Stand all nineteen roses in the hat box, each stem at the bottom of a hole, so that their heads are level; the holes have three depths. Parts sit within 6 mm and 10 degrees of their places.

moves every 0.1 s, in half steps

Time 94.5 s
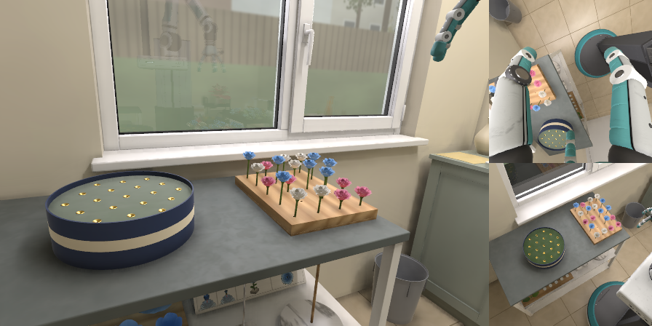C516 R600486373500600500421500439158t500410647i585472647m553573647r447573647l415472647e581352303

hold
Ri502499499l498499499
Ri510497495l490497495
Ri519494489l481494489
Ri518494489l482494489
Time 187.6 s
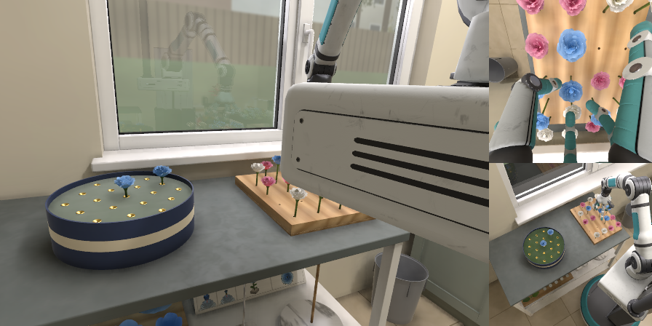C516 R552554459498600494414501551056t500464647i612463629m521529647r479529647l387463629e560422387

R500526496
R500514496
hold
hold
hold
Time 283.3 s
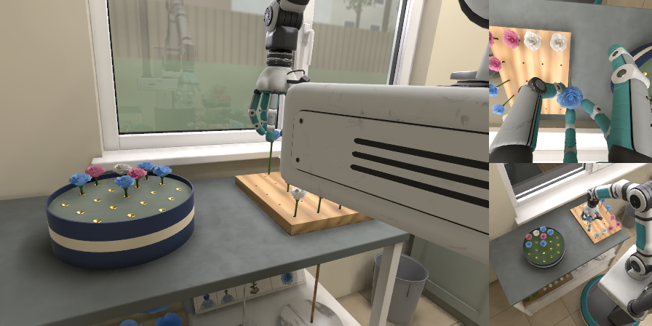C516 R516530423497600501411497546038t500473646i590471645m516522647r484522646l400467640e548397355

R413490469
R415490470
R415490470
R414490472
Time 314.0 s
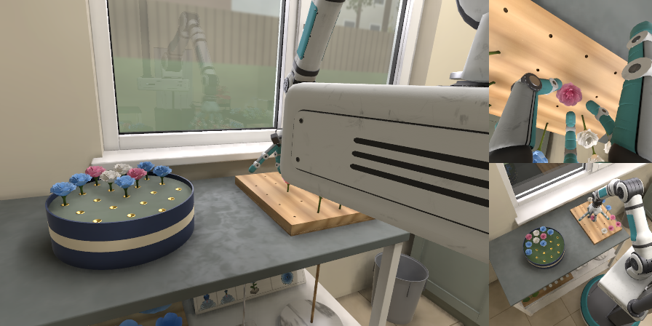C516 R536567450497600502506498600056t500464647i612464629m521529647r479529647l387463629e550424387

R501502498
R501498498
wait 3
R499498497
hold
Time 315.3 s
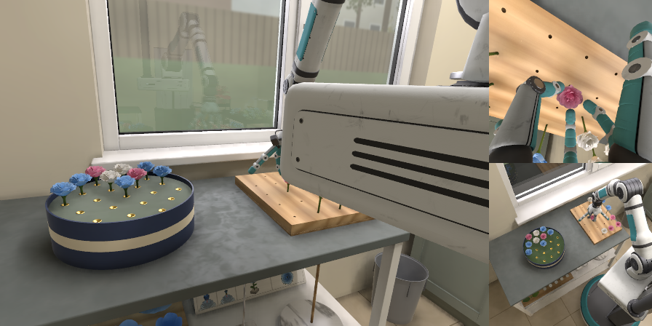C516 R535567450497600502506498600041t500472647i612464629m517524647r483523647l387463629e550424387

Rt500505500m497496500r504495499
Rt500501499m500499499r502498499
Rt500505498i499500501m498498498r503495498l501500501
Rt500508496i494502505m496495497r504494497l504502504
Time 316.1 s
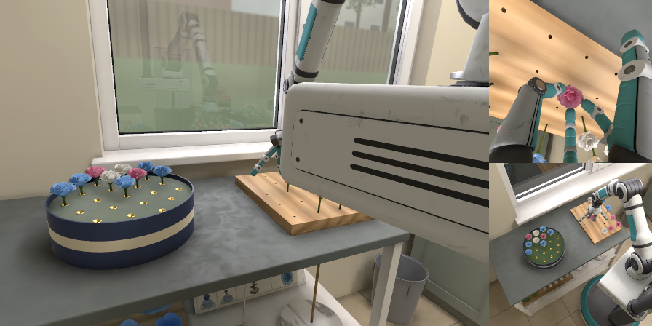C516 R535567450497600502506498600038t500473647i604466636m516522647r484522647l395466636e550424387

Ri494502504
R499494497
R500486496i497501502l503501502
R502474497i497501502l503501502
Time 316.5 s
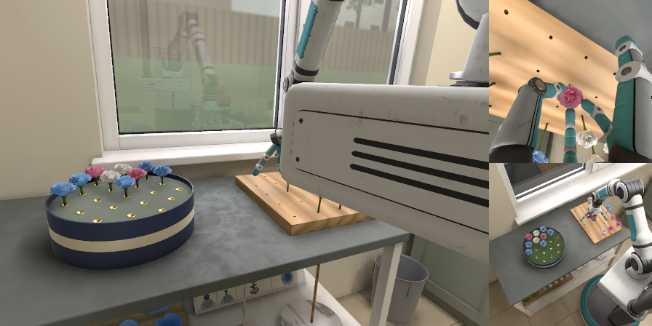C516 R535565449497600502506498600038t500473647i599468640m516522647r484522647l400467640e550423386

R501464498
R501454498
R502444497
R495438492
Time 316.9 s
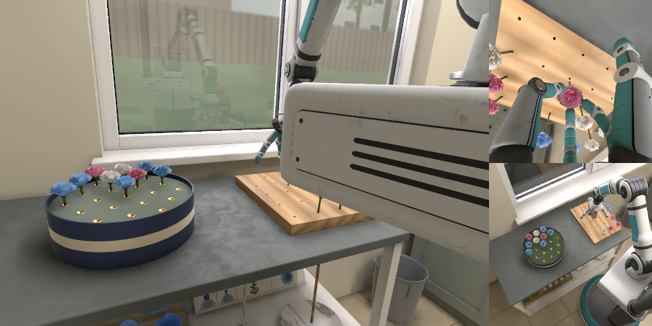C516 R536554449497600503506498600038t500473647i597468641m516522647r484522647l402468641e551417381

R480436483
R459444474
R437462465
R423480461
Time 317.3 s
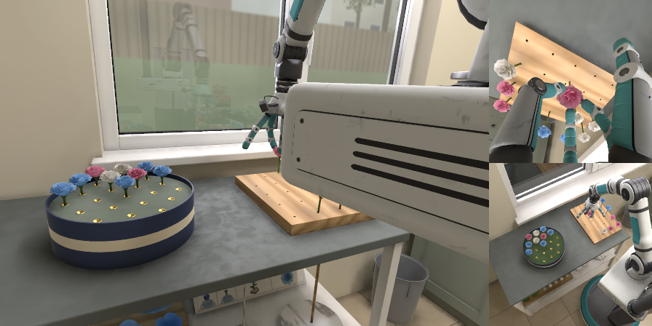C516 R525544443498600503506497600038t500473647i597468641m516522647r484522647l402468641e548410373

R417488462
R419488463
R421488460498500499500
R421488457
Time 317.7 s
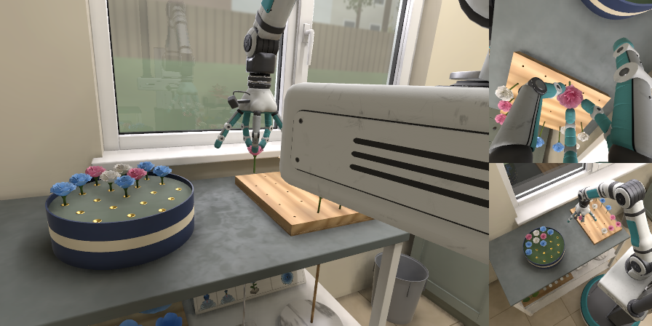C516 R506542435499600502506498600038t500473647i597468641m516522647r484522647l402468641e541408369

R420490459
R421490460
R421488460
R421486460
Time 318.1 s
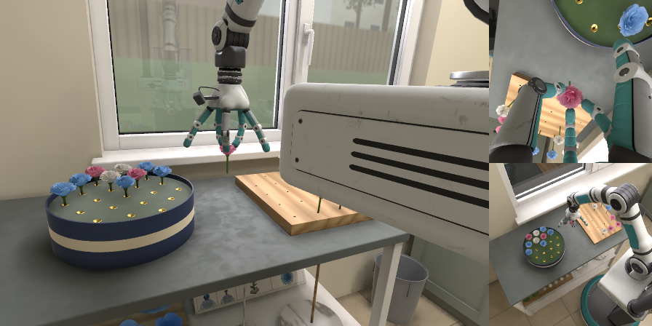C516 R488540426499600502506498600038t500473647i597468641m516522647r484522647l402468641e533408364

R421486460497500501500i498500501m498496498r504496498l501501501
R423488461
R423490461
R421488460
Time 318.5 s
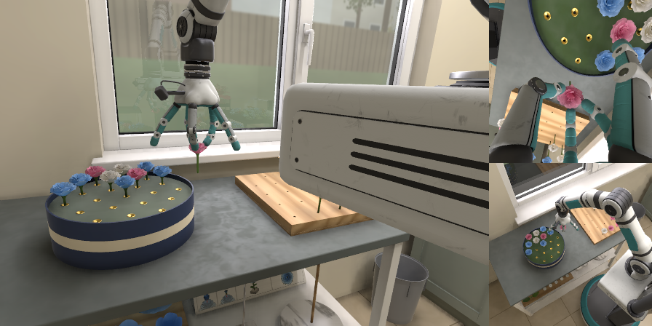C516 R470538417499600501506499600038t500473647i596468642m516522647r484522647l403469642e525409360

R421486460t500506498m497496498r503495498l500500499
R420486462500500500500i499501500
R420488462i499501501l501500500
R418488461i499501501l502501501
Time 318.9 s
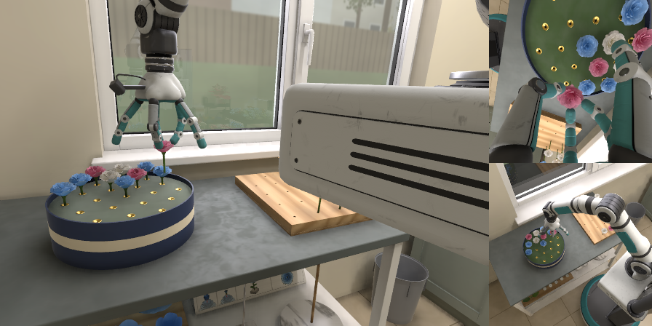C516 R452535408500600501506499600038t500473647i595469642m516522646r484522647l404469641e517412356

R420486462497500501500t500506497l503501502
R423486461i498501501
R425486462l502501501
R425486462i498500501m496496498l502500501
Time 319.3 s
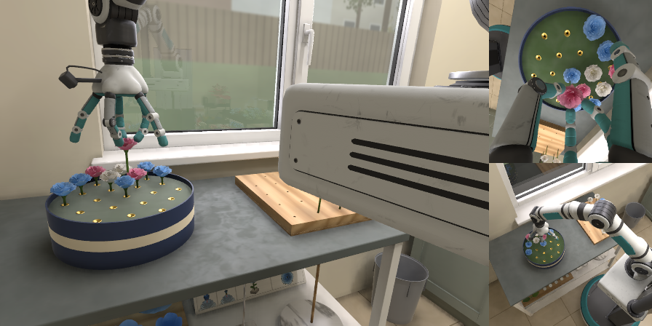C516 R434533400500600500506500600038t500473646i593470643m516522646r484522647l407470643e509417353

R427490462i498500501r504494498
R437504465t500507498l502500501
R457526475i498501501r504494497l502501501
R475540487t500507497m497495498l502501501
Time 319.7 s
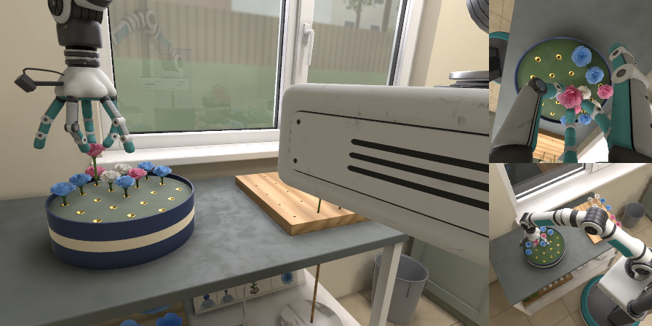C516 R422536393500600500506500600038t500473647i591470644m516522646r484522647l409470644e502424350

R492542495
R501536498
R504528500
R504518500i498500501l502501501
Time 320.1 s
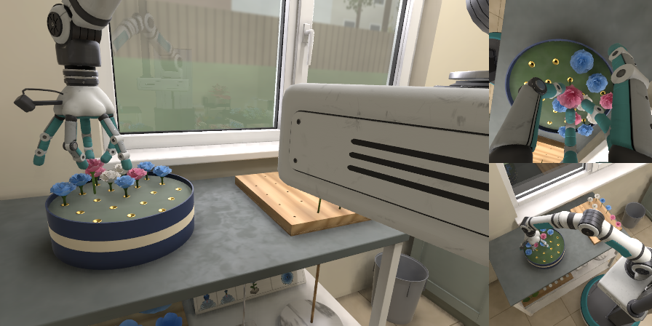C516 R421544393500600500506500600038t500473646i591471645m516522646r484522647l409471644e499428351

R504506500
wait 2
R503498499
hold
R504498500
hold
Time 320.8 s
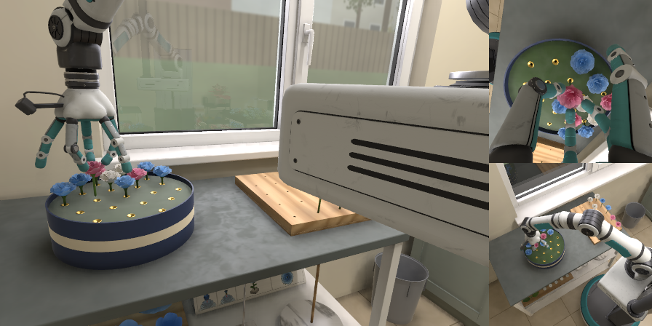C516 R421545393500600500506500600038t500473646i589471645m516522646r484522647l411471645e499429352

hold
hold
R503500499
R504504498503500499500
R504508498
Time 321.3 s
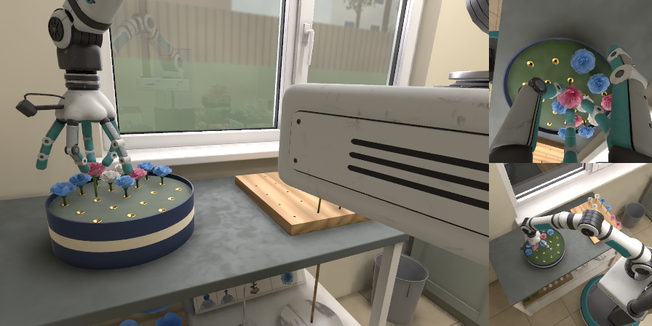C516 R421546393500600501506499600038t500473646i589471645m516522646r484522647l411471645e498429351

R503510499503500499500
R503510499
R503510499
R503508499
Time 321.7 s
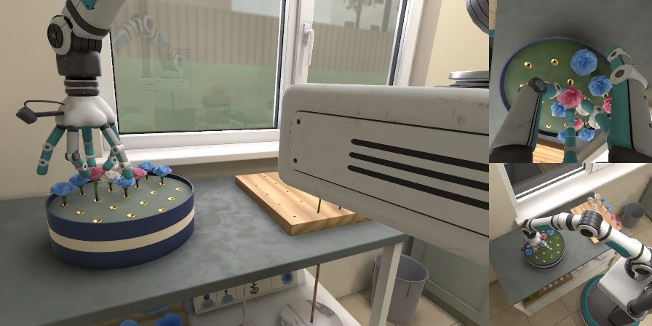C516 R421548393500600502506498600038t500473646i589471645m516522646r484522647l411471645e498430351

R503508499
R503508499
R503510499
R503510499
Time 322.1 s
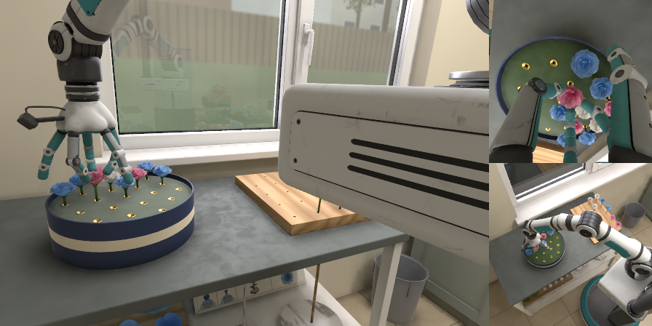C516 R421551393500600502506498600038t500473646i589471645m516522646r484522647l411471645e497432352

R503508499
R504508498
R504510498
R503510499
